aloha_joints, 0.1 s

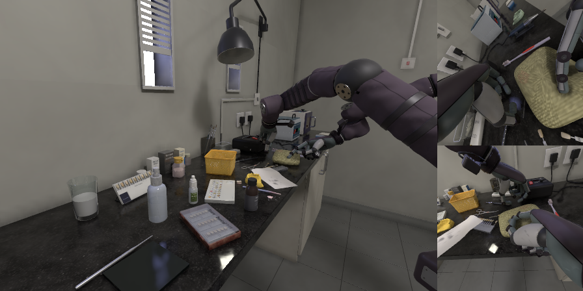R joints -31 53 -2 73 44 30 -21, 610 245 784, -34 60 -72, 88 48 0, 0, tips 35 89 106, 30 118 140, 5 31 67, -9 30 61, -21 30 56. L joints 19 39 19 68 -17 40 -39, 754 356 787, 7 12 -99, -85 53 1, 9, tips 16 -23 122, 16 -60 123, 7 -35 79, -9 -32 70, -22 -32 62. Torso joints 305. Camera -154 770 1055, 95 -19 -23, -19 -98 2
[0.325, 0.686, 0.325, 1.189, -0.296, 0.697, -0.685, 0.08, 0.016, -0.023, 0.122, 0.016, -0.060, 0.123, 0.007, -0.035, 0.079, -0.009, -0.032, 0.070, -0.022, -0.032, 0.062, -0.538, 0.921, -0.035, 1.276, 0.770, 0.531, -0.361, 0.00, 0.035, 0.089, 0.106, 0.030, 0.118, 0.140, 0.005, 0.031, 0.067, -0.009, 0.030, 0.061, -0.021, 0.030, 0.056, 0.305]

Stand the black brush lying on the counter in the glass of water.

[0.160, 0.607, 0.047, 1.342, -0.379, 0.518, -0.291, 0.08, 0.016, -0.023, 0.122, 0.016, -0.060, 0.123, 0.007, -0.035, 0.080, -0.009, -0.032, 0.070, -0.022, -0.032, 0.062, -0.545, 0.927, -0.044, 1.270, 0.762, 0.540, -0.346, 0.00, 0.035, 0.089, 0.106, 0.027, 0.116, 0.140, 0.005, 0.031, 0.068, -0.009, 0.030, 0.061, -0.021, 0.030, 0.056, 0.305]
